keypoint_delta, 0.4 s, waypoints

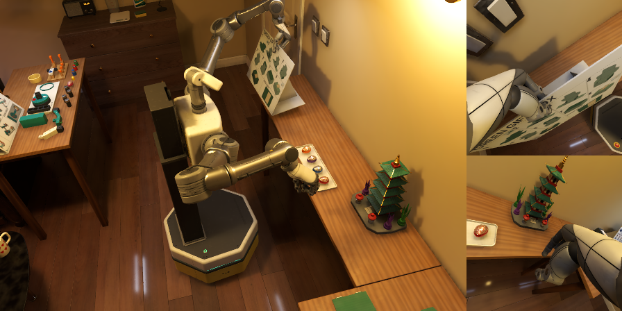R 200 1074 931, 0 100 0, 93 0 -36, 18, tips 15 26 134, 17 75 135, 7 47 80, -11 44 71. L 157 902 1763, -48 86 -14, -83 -50 -24, 0, tips 17 -42 134, 25 -55 136, 6 -55 135, -11 -54 131. Base. Camera 1995, -5 68 73, 100 8 0

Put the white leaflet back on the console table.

R500500500495500501504500498t500500500i500501500m500500500r500500500 L499499501501500498501500498t502459477i494523489m501508495r500504498 B506473404
